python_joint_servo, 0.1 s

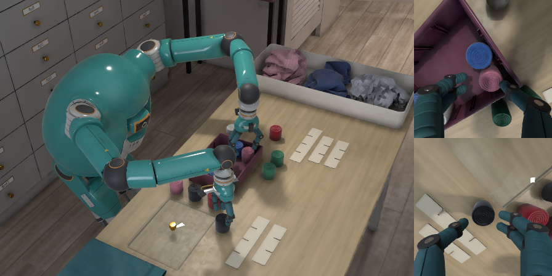R joints 106 65 -68 79 93 -94 -97, 600 -262 67, 0 1 -100, -70 71 1, 51, tips 0 -35 146, 12 36 147, -12 32 147. L joints 123 49 -88 86 -74 83 107, 545 66 68, -4 -3 -100, 71 70 -4, 57, tips 0 38 146, 12 -36 147, -12 -36 146. Torso joints 380. Base. Camera 1045 -1312 1262, -34 71 -62, 91 41 -2
right.servo_j([1.846, 1.138, -1.181, 1.381, 1.631, -1.635, -1.685])
right.gripper.move(0.051)
right.move_thumb(0.000, -0.035, 0.146)
right.move_index(0.012, 0.036, 0.147)
right.move_middle(-0.012, 0.032, 0.147)
left.servo_j([2.155, 0.848, -1.528, 1.502, -1.295, 1.444, 1.865])
left.gripper.move(0.057)
left.move_thumb(0.000, 0.038, 0.146)
left.move_index(0.012, -0.036, 0.147)
left.move_middle(-0.012, -0.036, 0.146)
torso.move(0.380)
base.move(0.000, 0.000, 0.000)

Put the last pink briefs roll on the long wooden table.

right.servo_j([1.888, 1.162, -1.156, 1.406, 1.657, -1.694, -1.596])
right.gripper.move(0.056)
right.move_thumb(0.000, -0.037, 0.146)
right.move_index(0.012, 0.037, 0.147)
right.move_middle(-0.012, 0.036, 0.147)
left.servo_j([2.161, 0.830, -1.525, 1.524, -1.294, 1.438, 1.904])
left.gripper.move(0.055)
left.move_thumb(0.000, 0.036, 0.146)
left.move_middle(-0.012, -0.036, 0.147)
